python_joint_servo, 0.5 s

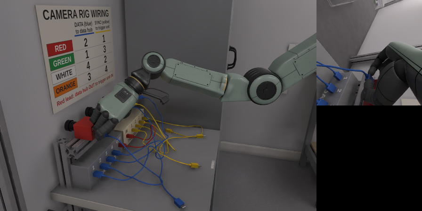R joints -32 46 60 35 -66 -87, 706 517 166, 51 24 -82, -28 95 10, 4, tips 22 40 128, 24 71 131, 8 54 76, -13 52 67. Torso joints 631. Camera 197 963 512, 53 -77 -36, -83 -56 0
arm.servo_j([-0.556, 0.809, 1.054, 0.615, -1.145, -1.526])
arm.gripper.move(0.004)
arm.move_thumb(0.022, 0.040, 0.128)
arm.move_index(0.024, 0.071, 0.131)
arm.move_middle(0.008, 0.054, 0.076)
arm.move_ring(-0.013, 0.052, 0.067)
torso.move(0.631)

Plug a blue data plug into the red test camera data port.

arm.servo_j([-0.553, 0.829, 1.016, 0.621, -1.132, -1.539])
arm.gripper.move(0.000)
arm.move_thumb(0.023, 0.046, 0.126)
arm.move_index(0.026, 0.063, 0.128)
